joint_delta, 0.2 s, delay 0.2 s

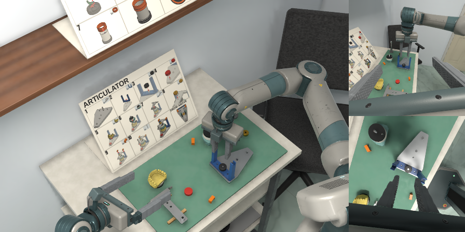R joints 83 52 -75 124 -90 104 159, 501 -274 155, 0 -7 -100, -100 -2 0, 39. L joints 55 33 -24 109 -66 81 -17, 537 65 348, -13 -94 -33, -97 5 23, 128. Torso joints 712. Camera 38 586 1522, 39 -51 -77, -81 -59 -2

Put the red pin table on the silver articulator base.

R561434386515455484397504 L501500500501500500501500 T499
